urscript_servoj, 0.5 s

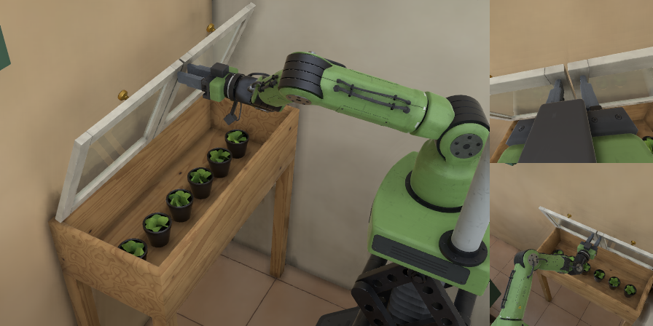R joints -25 70 -43 95 10 -62 50, 679 -23 1074, 100 0 -4, 0 -100 -1, 34. Torso joints 289. Camera -37 1013 1838, 36 -68 -64, -88 -48 2
servoj([-0.4435, 1.2284, -0.7540, 1.6567, 0.1718, -1.0777, 0.8680])
rq_move(162)
set_torso([0.289])

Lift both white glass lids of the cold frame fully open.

servoj([-0.4335, 1.2421, -0.7826, 1.5773, 0.1308, -1.0118, 0.8500])
rq_move(163)
